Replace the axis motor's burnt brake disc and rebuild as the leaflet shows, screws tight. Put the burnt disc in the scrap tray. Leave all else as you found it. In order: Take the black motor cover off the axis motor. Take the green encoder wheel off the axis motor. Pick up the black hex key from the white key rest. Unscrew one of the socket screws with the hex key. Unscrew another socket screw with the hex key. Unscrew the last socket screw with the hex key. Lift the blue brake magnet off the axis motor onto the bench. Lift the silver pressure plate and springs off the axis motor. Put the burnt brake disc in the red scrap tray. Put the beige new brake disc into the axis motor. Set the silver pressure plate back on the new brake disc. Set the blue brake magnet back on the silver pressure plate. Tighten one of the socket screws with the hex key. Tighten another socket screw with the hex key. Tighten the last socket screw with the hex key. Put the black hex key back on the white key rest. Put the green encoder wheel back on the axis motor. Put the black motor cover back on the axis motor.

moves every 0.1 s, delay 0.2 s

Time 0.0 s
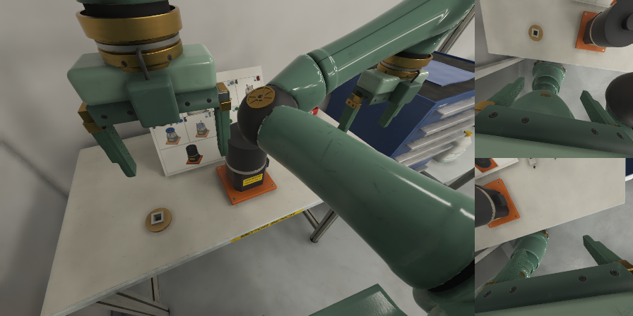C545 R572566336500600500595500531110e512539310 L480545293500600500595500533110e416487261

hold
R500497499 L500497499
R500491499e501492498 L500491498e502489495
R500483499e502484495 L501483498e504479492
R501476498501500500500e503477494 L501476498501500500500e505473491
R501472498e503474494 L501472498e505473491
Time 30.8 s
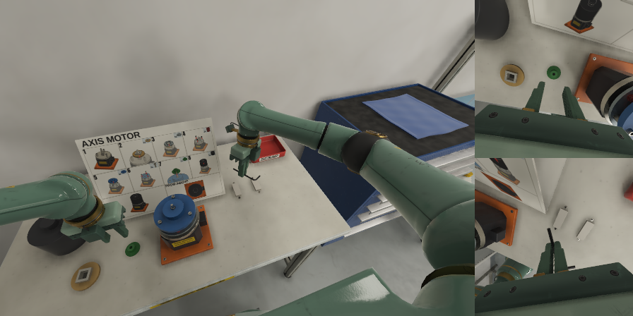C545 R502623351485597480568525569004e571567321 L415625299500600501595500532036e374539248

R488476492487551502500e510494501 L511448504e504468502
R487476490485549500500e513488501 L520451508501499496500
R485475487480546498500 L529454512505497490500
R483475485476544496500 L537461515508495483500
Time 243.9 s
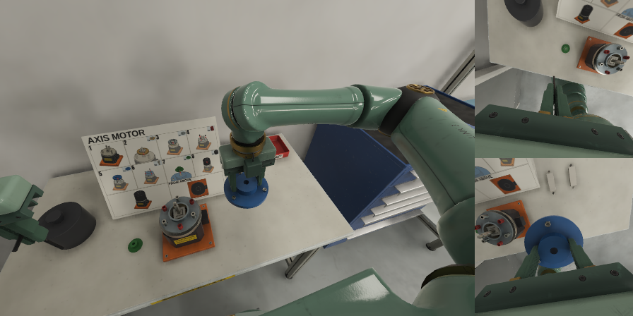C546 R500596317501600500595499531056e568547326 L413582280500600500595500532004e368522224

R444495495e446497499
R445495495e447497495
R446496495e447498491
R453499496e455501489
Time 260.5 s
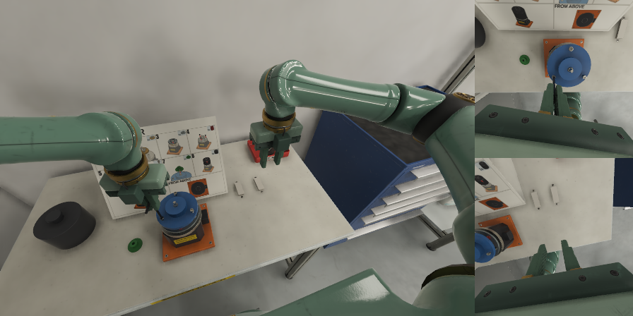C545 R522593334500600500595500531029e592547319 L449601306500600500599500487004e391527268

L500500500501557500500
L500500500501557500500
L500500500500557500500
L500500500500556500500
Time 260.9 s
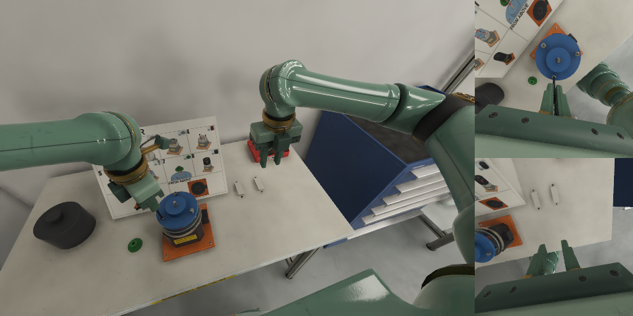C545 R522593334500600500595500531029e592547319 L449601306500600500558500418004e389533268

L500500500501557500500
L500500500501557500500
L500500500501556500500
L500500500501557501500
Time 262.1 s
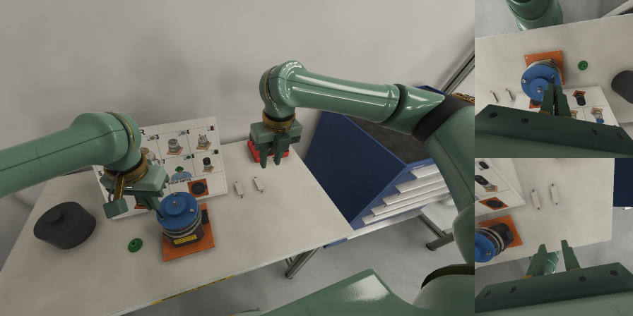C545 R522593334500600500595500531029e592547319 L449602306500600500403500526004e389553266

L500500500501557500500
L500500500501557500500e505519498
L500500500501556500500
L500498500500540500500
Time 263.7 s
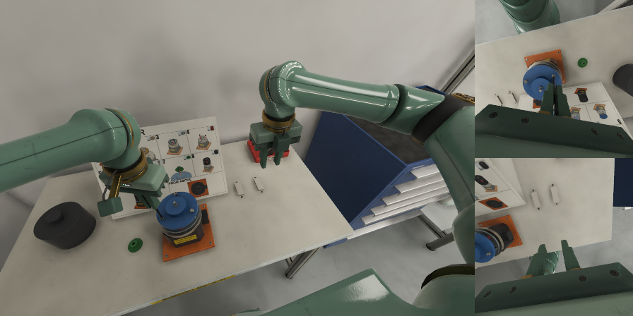C545 R522593334500600500595500531029e592547319 L449600306500600500400500493004e389547267

L500500499500443499500
L500500500500444500500
L500499500499444500500
L500499500499443499500
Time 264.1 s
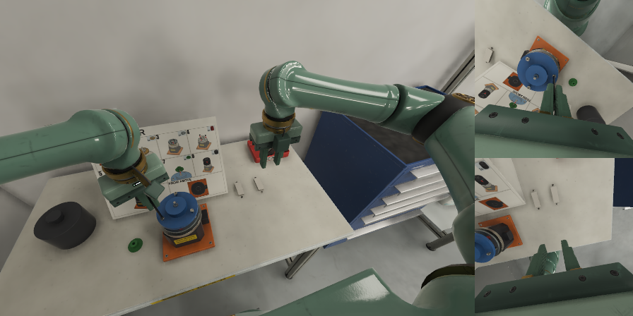C545 R522593334500600500595500531029e592547319 L449600306500600500437500423004e388542267

L500499499500443499500
L500500499500443500500
L501500499499443500500
L501499499499443500500
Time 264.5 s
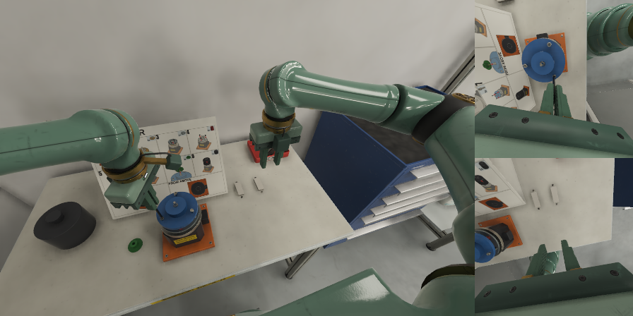C545 R522593334500600500595500531029e592547319 L449600306500600500513500401004e389535267

L500499499500444500500
L500499499500443499500
L500500499500443499500
L500500500500443500500e504487501
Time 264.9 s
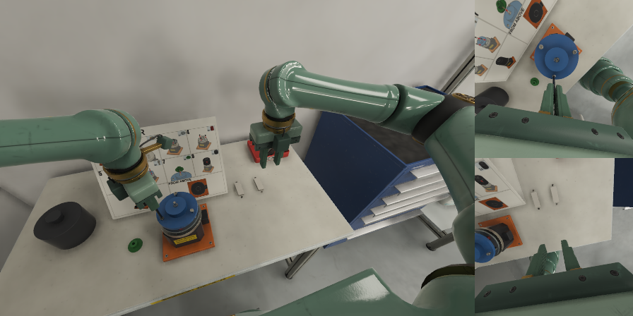C545 R522593334500600500595500531029e592547319 L449600306500600500581500442004e390528268

L500499500500443500500
L500499500500443499500
L500499499500444499500
L500500499500446500500
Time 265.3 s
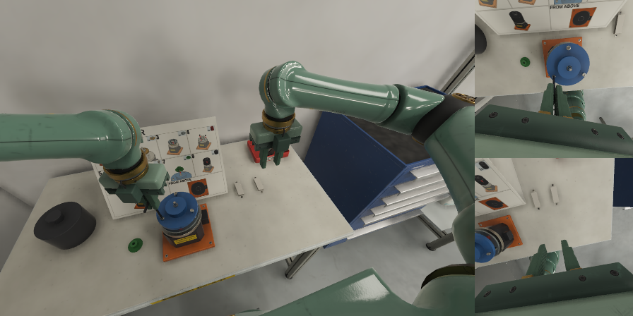C545 R522594334500600500595500531029e592547319 L449600306500600500598500519004e392522268

L500500499500464500500
L500499500500485500500
hold
L500499500500500500500
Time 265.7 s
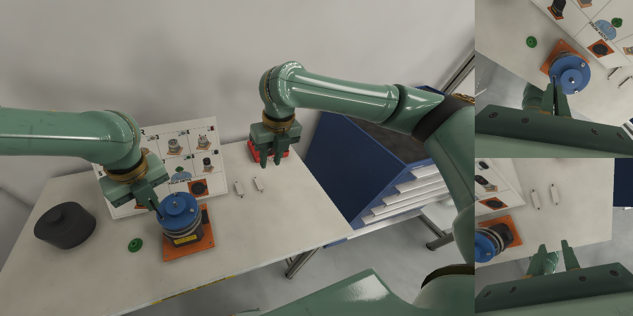C545 R522594334500600500595500531029e592547319 L449600306500600500575500566004e394517268

hold
L501502500
L501504500
L500504499
L500503499500502500500
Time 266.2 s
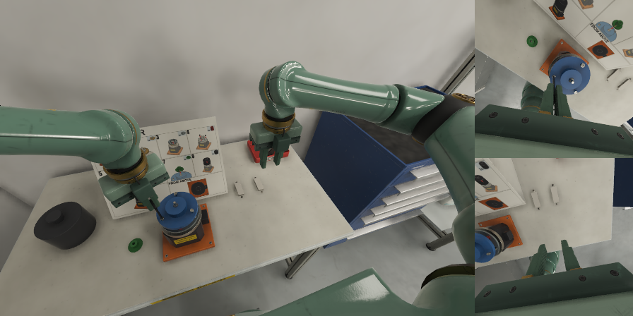C545 R522594334500600500595500531029e592547319 L449601306500600500575500566004e395517269

L500502500500520500500
L500500500500542500500
L500500500500554500500
L500500500501556500500
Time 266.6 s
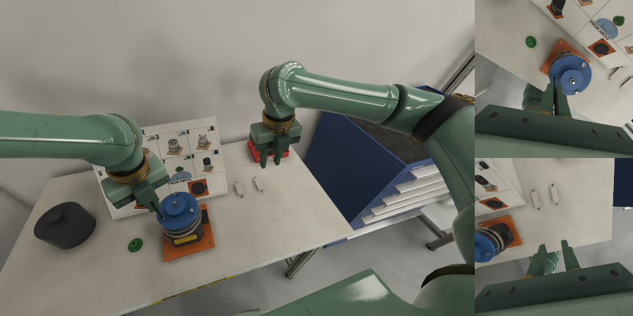C545 R522593334500600500595500531029e592547319 L449602306500600500586501551004e394520269

L500500500501557500500
L500500500501557500500
L500499500500557500500
L500499500500557500500
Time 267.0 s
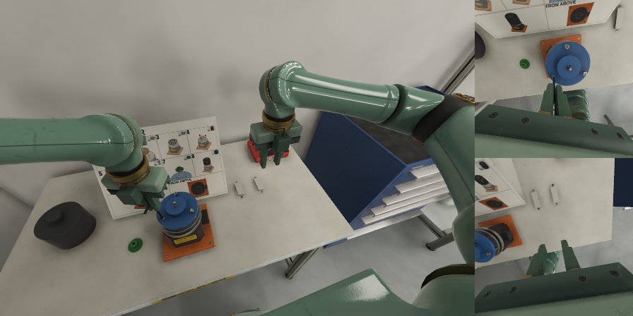C545 R522593334500600500595500531029e592547319 L449602306500600500596500473004e391527268

L500500500501556500500
L500500500501557500500
L500500500501557500500
L500500500501557500500
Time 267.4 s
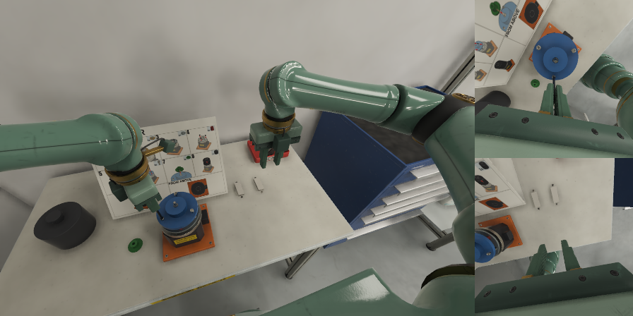C545 R522593334500600500595500531029e592547319 L449602306500600500546500411004e389534268

L500500500501557500500
L500500500501557501500
L500500501501556501500
L500500501501557500500
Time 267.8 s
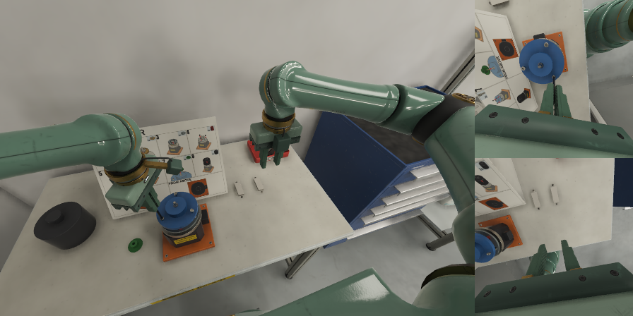C545 R522593334500600500595500531029e592547319 L449602306500600500466500406004e389540267

L500500501501557500500e498519497
L500500500501557500500
L500500500501557500500
L500500500501557500500
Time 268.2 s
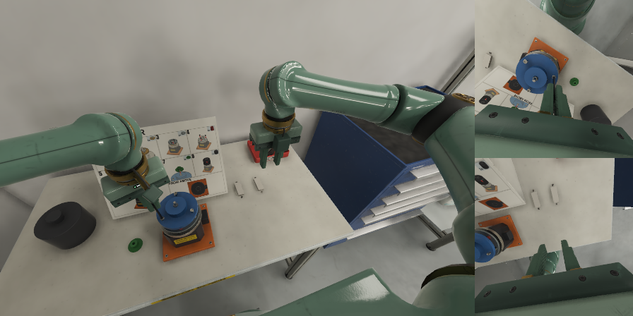C545 R522593334500600500595500531029e592547319 L449602306500600499413500451004e389545267

L500500500501556500500
L500500500501556500500
L500500501501557501500
L500500501501557501500e504519498
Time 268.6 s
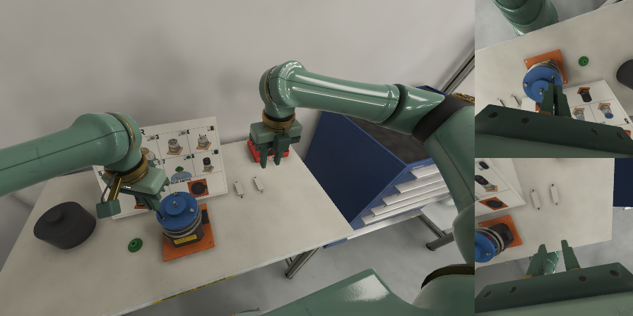C545 R522593334500600500595500531029e592547319 L449602306500600499408501540004e389553266

L500500500501557500500
L499499500501554500500
L499497500501536500500
L499495500501515500500
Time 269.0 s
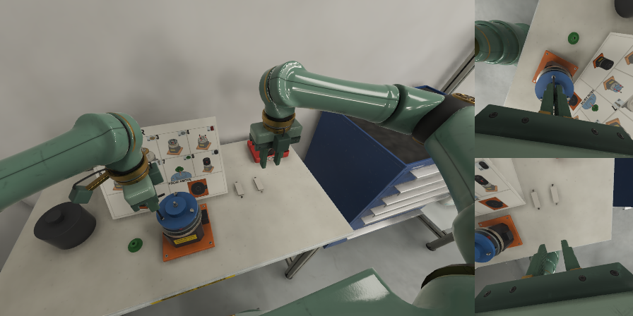C545 R522594334500600500595500531029e592547319 L449602306500600499466501594004e391560265

L500494500501497501500
L500496499500475500500
L501498500499455500500
L500499500499445499500
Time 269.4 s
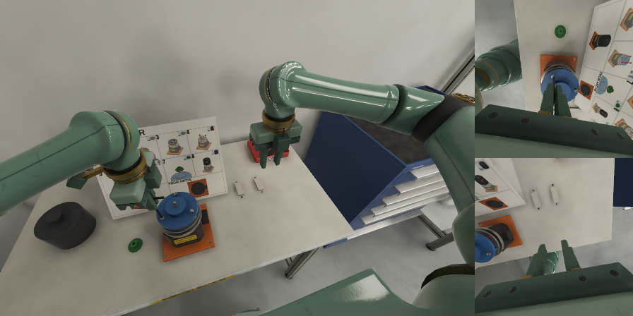C545 R522594334500600500595500531029e592547319 L449601306500600500482500598004e391558266

L500499499500443499500e497486501
L500500499500443499500
L500500499500443500500
L500499500500443500500
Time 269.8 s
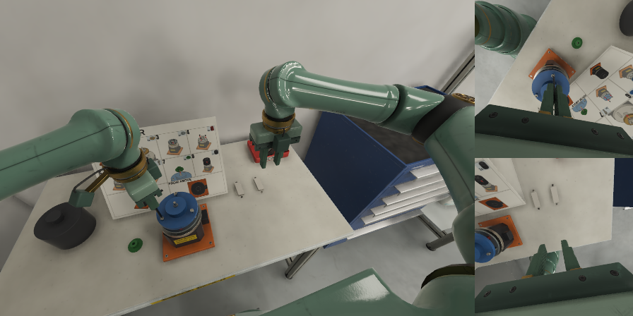C545 R522594334500600500595500531029e592547319 L448600306500600500418500557004e389552266

L500499499500443499500
L500500499499444499500
L500500499499444499500
L501499499499444500500
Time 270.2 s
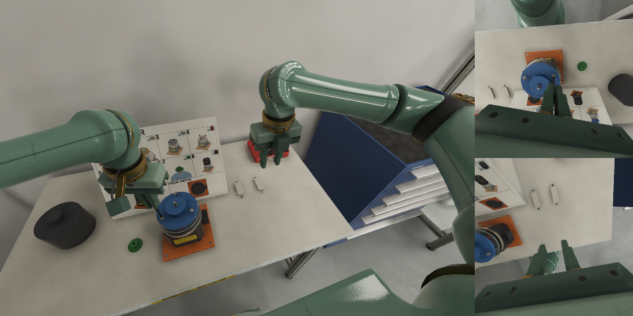C545 R522593334500600500595500531029e592547319 L448600306500600500402500479004e388545267

L501499499500443500500
L500499499500443500500
L500499500500443500500
L500499500500443499500
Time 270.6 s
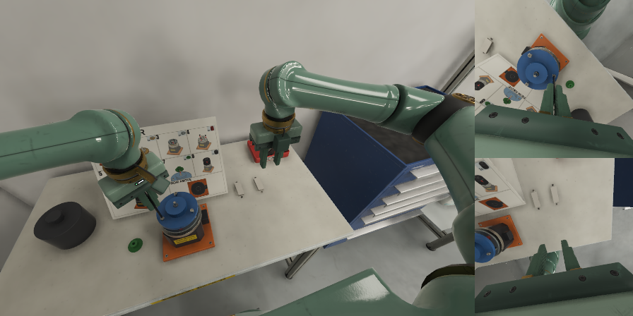C545 R522593334500600500595500531029e592547319 L449600306500600500448500415004e389538267

L500500500500443499500
L500500499499443499500
L501500499499443500500
L501499499499443500500
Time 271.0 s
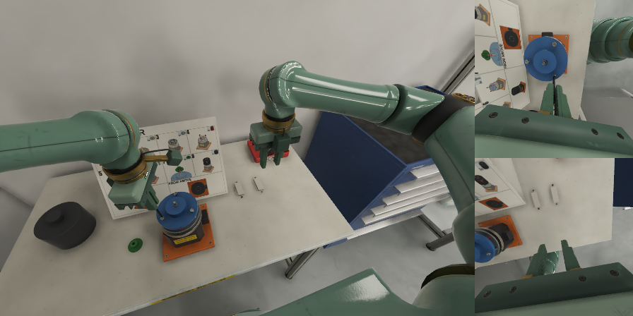C545 R522593334500600500595500531029e592547319 L448600306500600500527500404004e390531268

L500499499500444500500e504487501
L500499499500444499500
L500500499500444499500
L500500500500443499500
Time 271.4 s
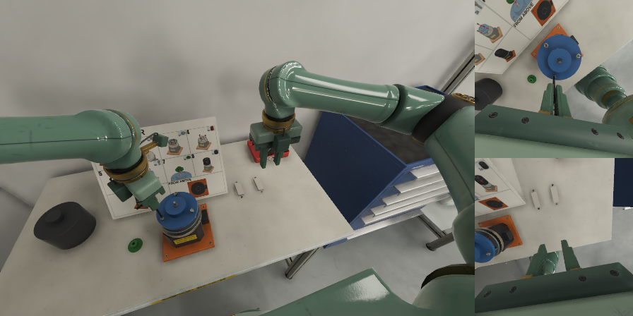C545 R522593334500600500595500531029e592547319 L448600306500600500589500454004e391525268

L500499500500443500500
L500499500500443500500
L500499499500448500500
L500500499500467499500
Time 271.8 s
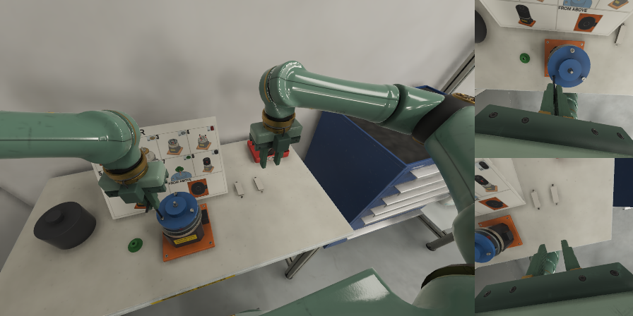C545 R522593334500600500595500531029e592547319 L449600306500600500594500533004e394518268

hold
hold
L500499500
L501500500
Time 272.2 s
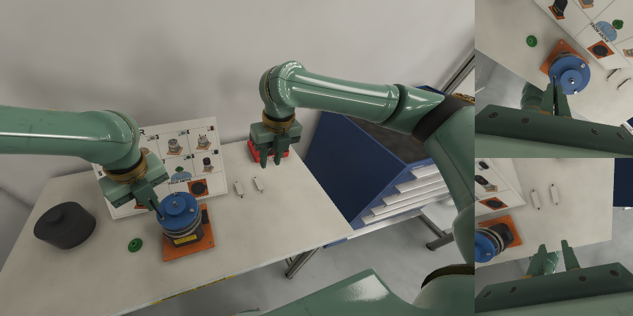C545 R522593334500600500595500531029e592547319 L449600306500600500575500567004e395515268

L501501499
L501503499
L500503499
L500502500
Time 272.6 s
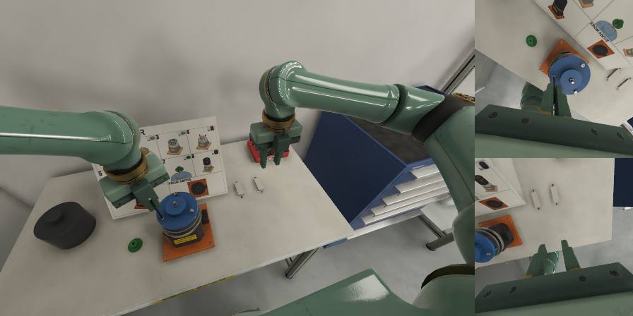C545 R522593334500600500595500531029e592547319 L449601306500600500575500566004e395516269

L500502499
L500502499500514500500
L500500499500536500500
L500499499500551500500
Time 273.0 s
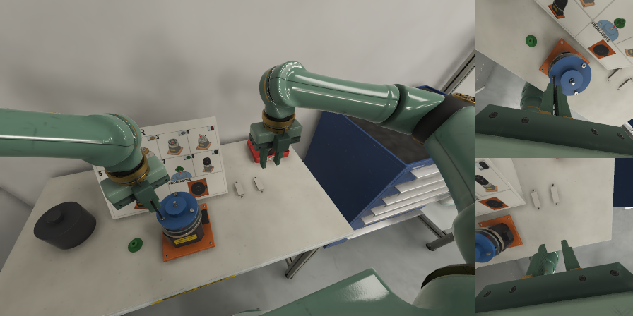C545 R522593334500600500595500531029e592547319 L449602306500600500579500561004e395517269

L500499499500555500500
L500499500500557500500
L501500500500556500500
L500500500500556500500
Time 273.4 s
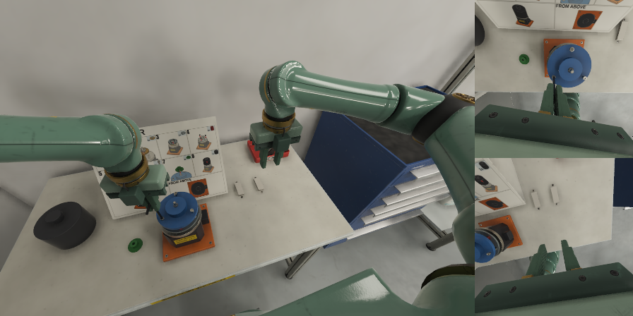C545 R522593334500600500595500531029e592547319 L449602306500600500599500489004e392524268

L500500500501557500500
L500500500501557500500
L501500500501557500500
L501500500501557500500
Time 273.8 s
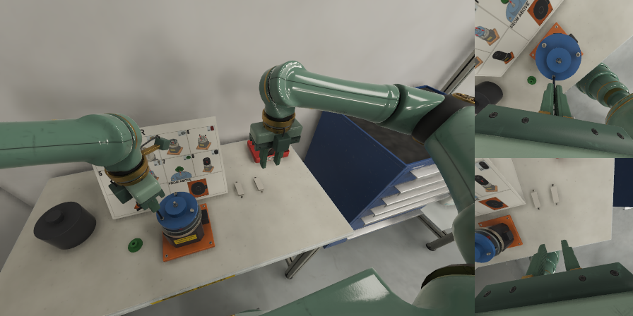C545 R522593334500600500595500531029e592547319 L449602306500600500560500420004e390530268

L501500500501557500500
L500500500501557500500
L500499500501557500500
L500499500501557500500
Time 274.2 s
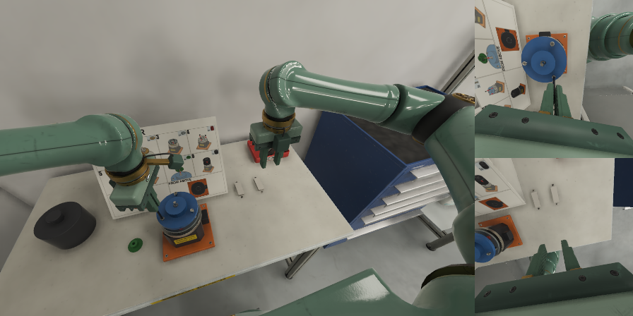C545 R522593334500600500595500531029e592547319 L449602306500600500483500402004e389537268

L500500500501557500500
L500500500501557500500
L500500500501556500500
L500500500501557500500
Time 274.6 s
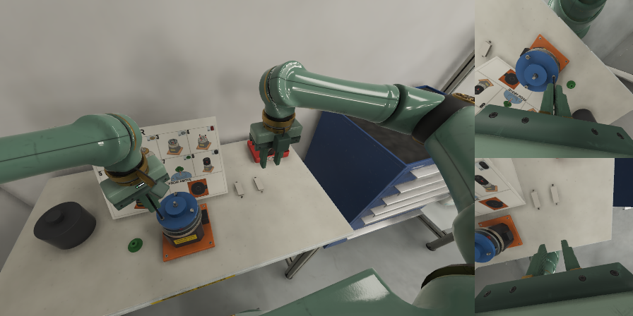C545 R522593334500600500595500531029e592547319 L449602306500600500416500446004e388543267

L500500500501557500500
L500500500501557501500e502518499
L500500500501557501500
L500500500501557500500
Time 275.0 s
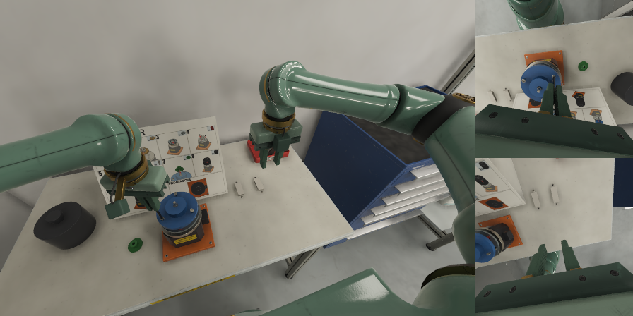C545 R522593334500600500595500531029e592547319 L449602306500600500401500514004e389547266

L500500500500557500500
L500500500501557500500
L500500500501556500500
L500498500501542500500
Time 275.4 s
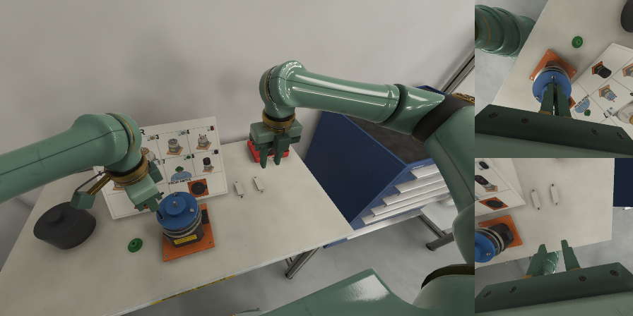C545 R522593334500600500595500531029e592547319 L449602306500600499443501582004e390554266

L500496500500521500500
L500494500500504500500
L501495500500482500500e500494502
L501497499500460500500e499489502
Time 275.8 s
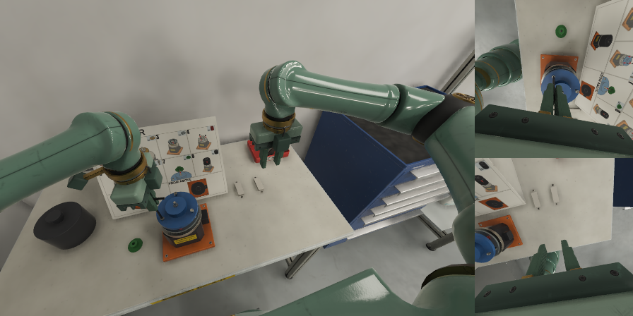C545 R522593334500600500595500531029e592547319 L449601306501600500487500599004e390558266

L500499499500447500500
L500499499500444500500
L500500499500444500500
L500500500500444499500
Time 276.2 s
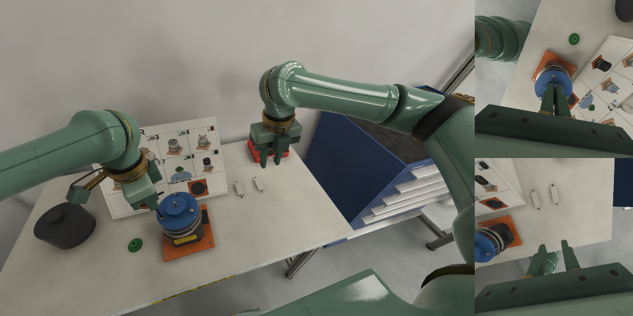C545 R522593334500600500595500531029e592547319 L449601306500600500436500577004e390554266

L500500500500443499500
L500499499499443499500
L500499499499443500500
L500499499500443500500
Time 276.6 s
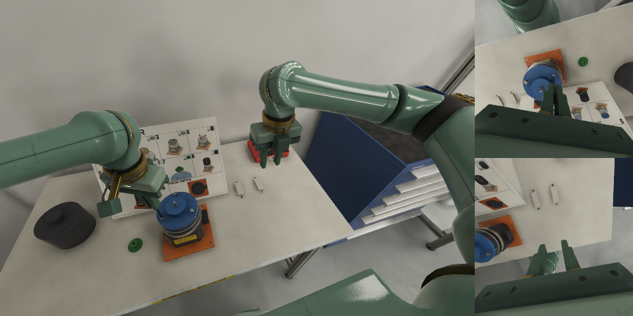C545 R522593334500600500595500531029e592547319 L449601306500600500400500506004e389547267

L500499499500443500500
L500499499500444499500
L500500500500443499500
L500500500499444500500
